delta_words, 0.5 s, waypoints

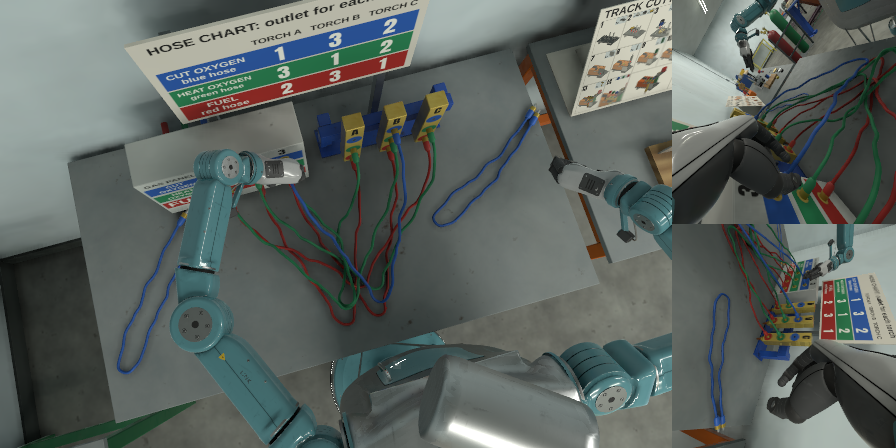R 496 1019 325, 14 77 63, -98 0 22, 10, tips 15 29 124, 15 65 125, 6 43 75. L -102 1067 310, 2 98 21, -99 4 -11, 10, tips 15 -29 125, 16 -65 125, 6 -44 74. Base. Camera 1274, 0 98 19, 100 0 0

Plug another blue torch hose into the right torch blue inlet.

R open 1t500500500i500501500m500500500 L left 31 up 41 near 42 tipaway 4 ccw 6 tipleft 1 close 1t500500500i500500500m500500500
